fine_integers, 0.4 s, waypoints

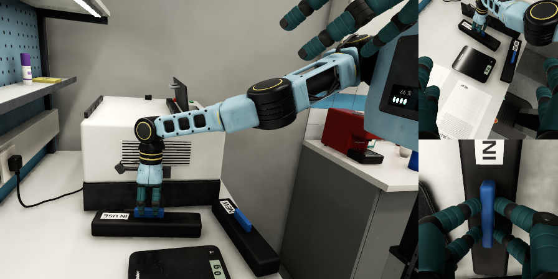R 563 -304 -25, 1 9 -100, -14 -99 -9, 7, tips 19 -12 130, 19 11 130, -19 11 130, -19 -12 131. L 381 68 418, 25 -69 -68, -90 -42 10, 112, tips 19 66 131, 19 -66 131, -19 -66 131, -19 66 131. Camera 589 339 379, -25 -92 -29, -97 23 9
56300,-30402,-2495,-30393,2076,-13,687,1859,-1184,12958,1857,1123,13019,-1857,1118,13021,-1857,-1183,13053,38078,6781,41827,21303,-12886,8465,11170,1857,6612,13103,1857,-6616,13100,-1857,-6616,13100,-1857,6615,13100

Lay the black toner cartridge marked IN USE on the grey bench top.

56201,-30352,-2464,-30358,2075,-7,0,1858,1521,11279,1857,-2965,9722,-1857,-2981,9721,-1857,3016,9555,38116,6713,41826,21302,-12897,8477,11170,1857,6612,13103,1857,-6616,13100,-1857,-6616,13100,-1857,6616,13100
